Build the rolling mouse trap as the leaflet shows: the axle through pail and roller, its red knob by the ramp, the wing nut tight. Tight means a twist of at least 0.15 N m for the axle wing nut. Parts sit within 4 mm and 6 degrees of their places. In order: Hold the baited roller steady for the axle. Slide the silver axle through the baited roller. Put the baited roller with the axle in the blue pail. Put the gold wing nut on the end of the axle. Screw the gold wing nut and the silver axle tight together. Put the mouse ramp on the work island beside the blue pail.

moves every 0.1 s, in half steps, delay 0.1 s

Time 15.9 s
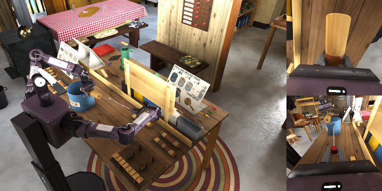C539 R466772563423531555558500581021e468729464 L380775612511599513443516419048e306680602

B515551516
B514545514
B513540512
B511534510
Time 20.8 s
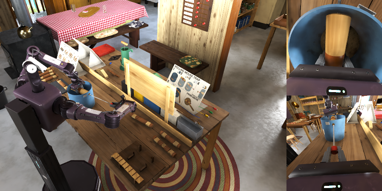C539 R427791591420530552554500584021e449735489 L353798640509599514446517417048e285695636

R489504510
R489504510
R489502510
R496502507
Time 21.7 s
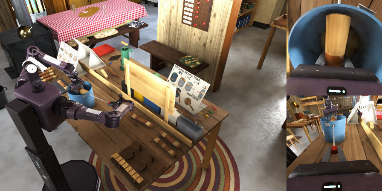C539 R423791594420530552554500584021e449735490 L353798640509599514447517417048e285695636

R467504522
R454504533
R449504537
R446504537
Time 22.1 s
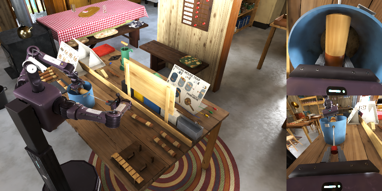C539 R415791599420530552554500584021e450737493 L353798640509599514447517417048e285695636

R448502538
R448502538
R448502538
R448502538
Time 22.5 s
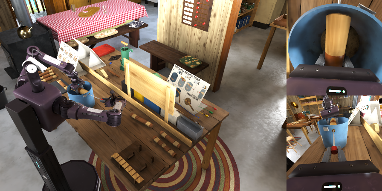C539 R402791607420530552554500584021e451739499 L353798640509599514447517417048e285695636

R446504537
R447504536e504506540
R447502536e503506544
R459502529e502502534
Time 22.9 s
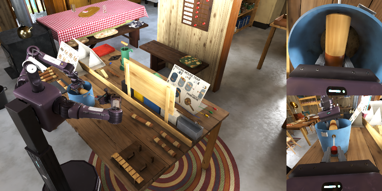C539 R390791615420530552554500584021e451741507 L353798640509599514447517417048e285695636

R473502521e500506526
R483504513e499504516
R486504510
R489504510
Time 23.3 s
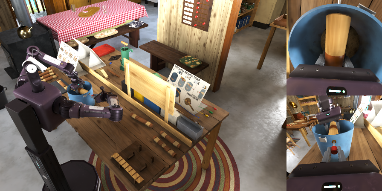C539 R383791619420530552554500584021e451742511 L353798640509599514447517417048e285695636

R488504512
R492506509
hold
hold
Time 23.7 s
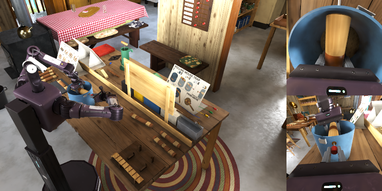C539 R382791620420530552554500584021e451742513 L354798640509599514446517417048e285695636

R501506503
R507504500
R514504497
R518506494
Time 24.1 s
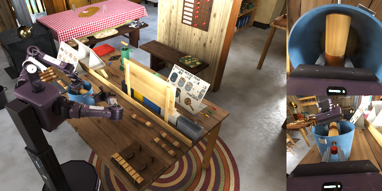C539 R382791620420530552554500584021e451742512 L353798640509599514447517417048e285695636

R512506496 L506502499
R502504501
R497504505 L502504501
R493504507 L502504501
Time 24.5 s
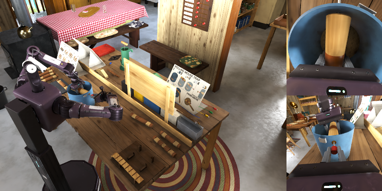C539 R383791620420530552554500584021e451742511 L353798640509599514447517417048e285695636

R492506509
R492506509
hold
hold
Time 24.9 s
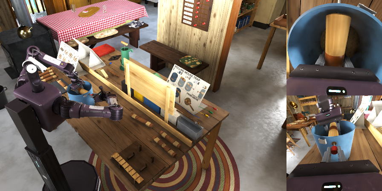C539 R381791621420530551554500584021e451742513 L353799640509599514447517417048e285696636

hold
R507506500
R514506497
R519506493
R520506491
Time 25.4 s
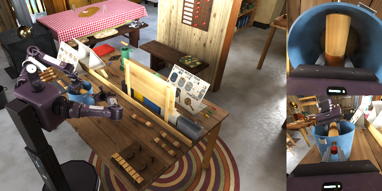C539 R382791620420530551554500584021e451742512 L353799640509599514447517417048e285696636

R511504497 L504500500
R501504503 L503496502
R496504507
R493504507
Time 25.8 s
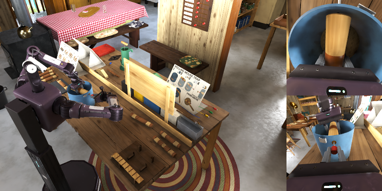C539 R382791620420530552554500584021e451742512 L353798640509599515447517417048e285695636

R493504507
R494504506
R500504504
R502504504
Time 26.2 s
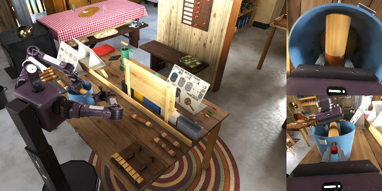C539 R381791621420530551554500584021e451743513 L353798640509599514447517417048e285695636

hold
hold
R497504505
R493504507
R492504509
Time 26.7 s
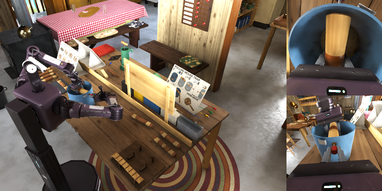C539 R380791622420530551554500584021e451743514 L353798640509599515447517417048e285695636

R492504509
R492504509
R492504509500500500515 L504502500500500500520
R497504508500500500511
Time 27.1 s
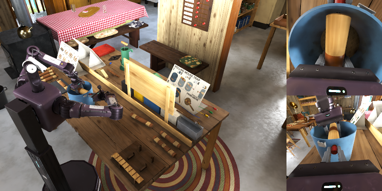C539 R377791623420530551554500584021e451744516 L353798640509599515447517417048e285695636

hold
R503506502
hold
hold
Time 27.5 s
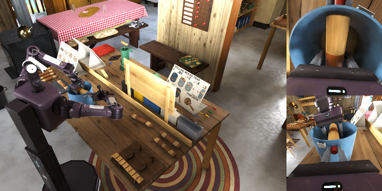C539 R377791624420530551554500584032e451744516 L353798640509598515447517417068e285695636

hold
hold
hold
R502502501
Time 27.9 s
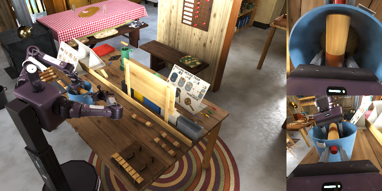C539 R377791624420530551554500584032e451744516 L353798640509599515447517417068e285695636

R516498493 L502494501
R538494481 L500478500
R562484465508498498500 L500464496
R577472451524494496500 L498454492
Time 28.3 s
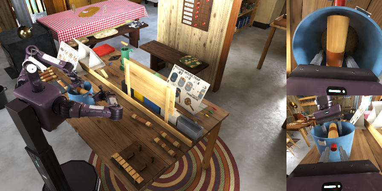C539 R386788618420528552553495585032e451742510 L352792639509599514447517417068e283693635

R586464445540490492500 L498450492
R586458445551486489500 L500446496
R585452449554486489500 L503444499e463474480
R585450454553490490500 L505444503e464474478
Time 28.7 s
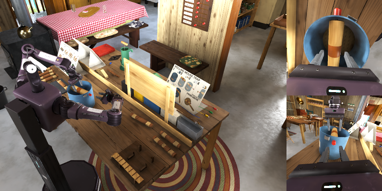C539 R402779607417517553545464582032e450738495 L352780638509598515447517417068e279688631

R584448456550492491500 L506446506e467478482
R582444454547494492500 L506448509
R572448460542496493500 L508454510
R555462468532496494500 L508464510
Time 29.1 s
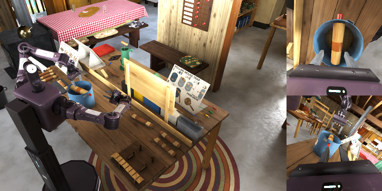C539 R421765596415503553538432563032e447736486 L353767640509598515447517417068e277683628

R536476480518498497500 L507478507
R516490493507500500500
hold
R503504502
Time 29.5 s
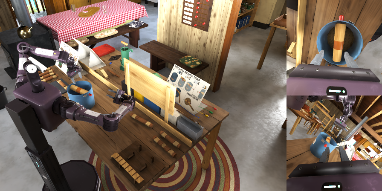C539 R423763594415501553536428559032e447735484 L353765640509599514447517417068e277682627

hold
B499499500
B498496500
B495491500
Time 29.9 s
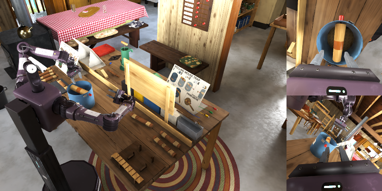C539 R424763593415501553536428560032e447735483 L353766639509599514447517417068e278682626

B493486500
B490481500
R506504499 B488476500
B485472499
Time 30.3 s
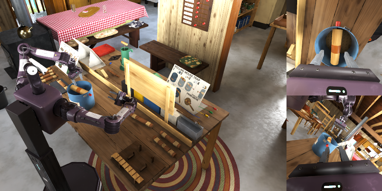C539 R429763584415501553537428559032e452735475 L359765630509599514447517417068e283682618

B483468499
L503502502 B481465500
B479461500
B477457499
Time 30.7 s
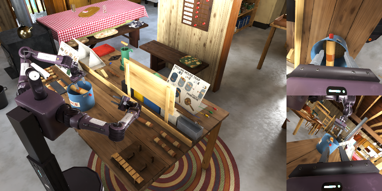C539 R437763570415501553537428559032e460735460 L367765617509599514446517417068e291682603

B475453499
B473450499
B472447499
B470444499
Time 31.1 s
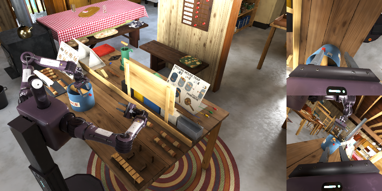C539 R450763548415501553537428559032e473735438 L380765595509599514446517417068e304682582

B469442499
B468441499
B468439499
B467438499
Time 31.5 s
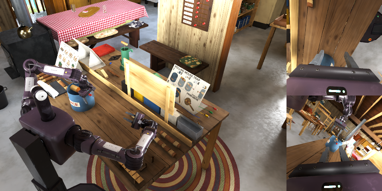C539 R465763522416501554537428559032e488735412 L395765569509599514446517418068e319682556

B466436499
B466436499
B466436499
B467435500
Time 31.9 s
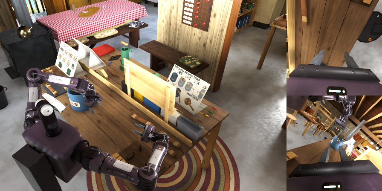C539 R485764490416500554538429559032e503735383 L415766537509599514445517418068e335682528

B468435500
B467438499
B466439499
B467440499
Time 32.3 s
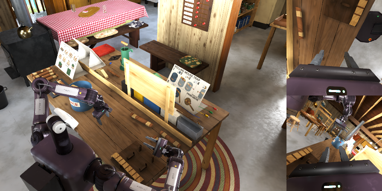C539 R499763463416500554537428559032e519735354 L429766510509599514446517418068e348682501

B469442499
B470444499
B471446499
B473449499
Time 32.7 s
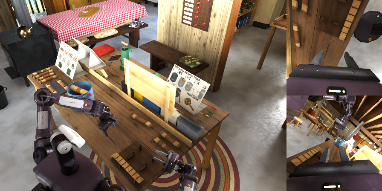C539 R514764438416500554538429559032e532735329 L445766485509599514445517418068e363682476

B475452499
B476455499
B478459499
B480463500
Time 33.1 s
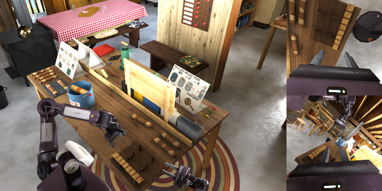C539 R523763421416500554538428559032e543735309 L454766468509599514445517418068e374682456

B482466500
B484470500
B487475499
B489480499
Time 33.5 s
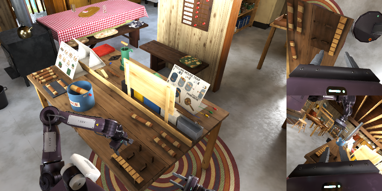C539 R531763407416500555538429559032e551735295 L462766455509599514445517418068e381682443

B492485500
B494489500
B496493500
hold
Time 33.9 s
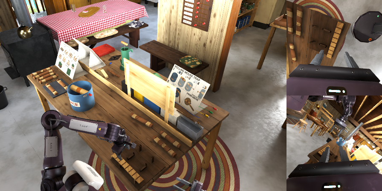C539 R534763402416500555538429559032e554735290 L464766449509599514445517418068e384682438

hold
hold
hold
B501498501
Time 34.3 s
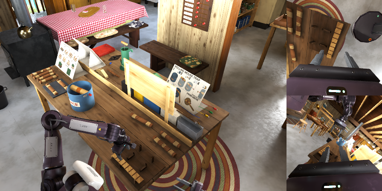C539 R534763402416500555538429559032e554735290 L464766450509599514445517418068e384682437

B503494502
B505491504
B507488506
B510485507
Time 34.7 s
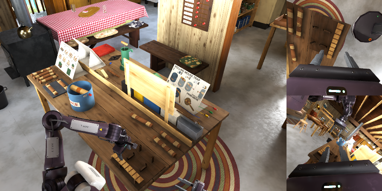C539 R537763403416500554537429559032e558735291 L467766450509599514446517418068e387682437

B512481509
B513478510
B515476512
B517473513
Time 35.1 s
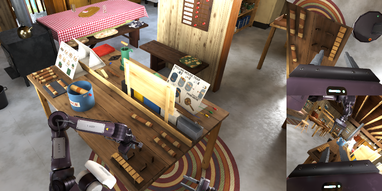C539 R547763407414500550535429560032e571735295 L476766451509599515449517416068e395682435

B519469514
B520467516
B522464517
B524462518
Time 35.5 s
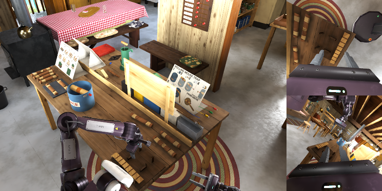C539 R560763412412500547532429562032e590735302 L486766453508599515453517414068e408682433

B526459520
B528457521
B529454522
B530452523
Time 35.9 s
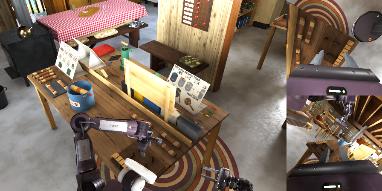C539 R577763420409500541528429564032e614735312 L501766456507599516458517411068e424682432

B532450524
B533448524
B534447525
B535445526
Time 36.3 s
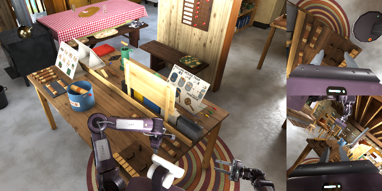C539 R600763433406500533523429566032e643735327 L521766462506599516466517407068e444682432

B536444527
B537442528
B538441528
B539440529
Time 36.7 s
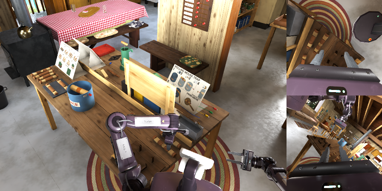C539 R619763446403500526518429568032e673735345 L538766469504599516473517405068e466682433

B539439529
B539438530
B540438530
B541438530
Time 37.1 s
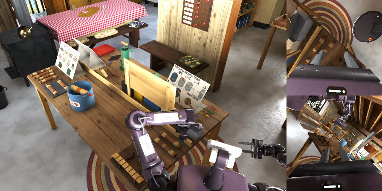C539 R641763463401500517511429569032e704735368 L558766479503599517482517403068e490682436

B541437530
B541437530
B542437527
B542437528
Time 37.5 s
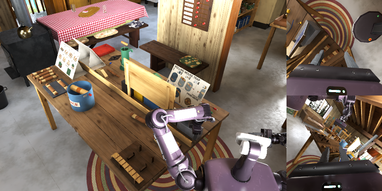C539 R663762479400500508506428569032e732735395 L579764488501598518491518402068e512683442

B541438531
B540439532
B539440530
B537441529
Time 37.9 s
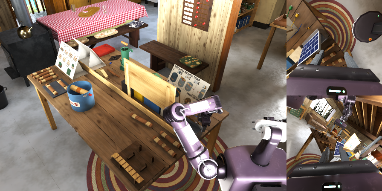C539 R681763507400500497498428570032e758735425 L597766507500599517501517401068e534684450

B536441528
B535442527
B535444527
B534446526
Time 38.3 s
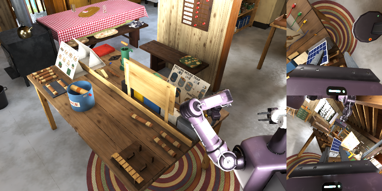C539 R696763528401500489492428569032e780735453 L613765520498599517510517402068e554683459

B534448525
B533450524
B531451524
B529453523
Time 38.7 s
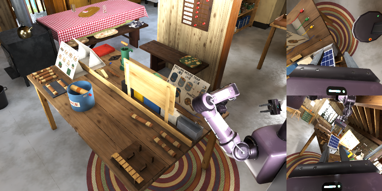C539 R706763545402500482487428569032e797735480 L623765532497599517516517403068e571683468

B528456521
B527458520
B525460519
B523463518
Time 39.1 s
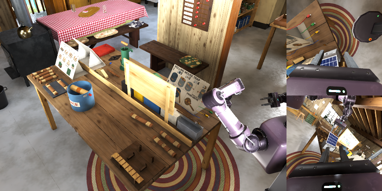C539 R715763562403500476483428568032e809735503 L633765544496599517522517404068e585683477

B521466516
B520469515
B518471513
B516474512
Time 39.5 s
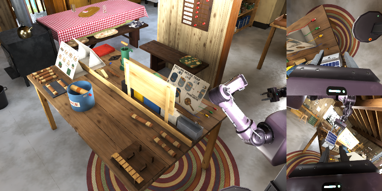C539 R721763575404500471480428567032e818735520 L639765553495599516527517405068e595683484

B514477511
B512480510
B510484508
B508487506
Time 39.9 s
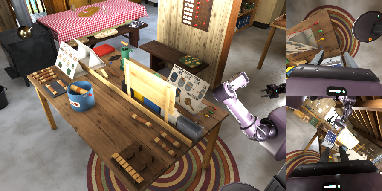C539 R724763584405500468478428566032e822735532 L644765559494599516529517406068e601683489

B506490504
B504493503
hold
hold
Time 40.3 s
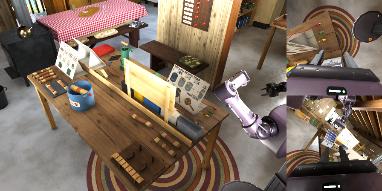C539 R725763587405500468477428566032e824735536 L645765561494599516530517406068e603683491

hold
hold
hold
hold
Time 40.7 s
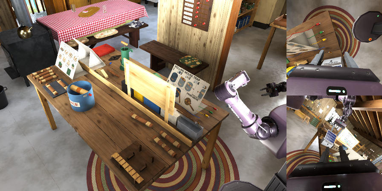C539 R725763586405500468477428566032e824735535 L645765561494599516530517406068e603683491

hold
hold
hold
L475504506500478496460
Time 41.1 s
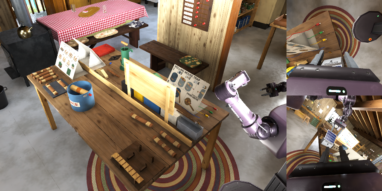C539 R725763586405500468477428566032e824735535 L644765561494599516532517407068e603683491

L453506511498454492500
L438516516497436489500
L430526518497424486500
L428536517497418486500
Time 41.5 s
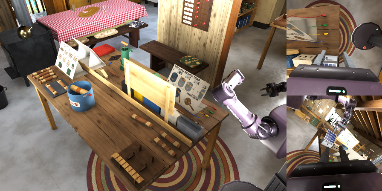C539 R725763587405500468477428566032e824735535 L631769564496599512576510436035e599688491

L432544515497416489500e492522514
L439556514496416491500e494524517
L445568513496416491500e491532523
L449582513495416492500
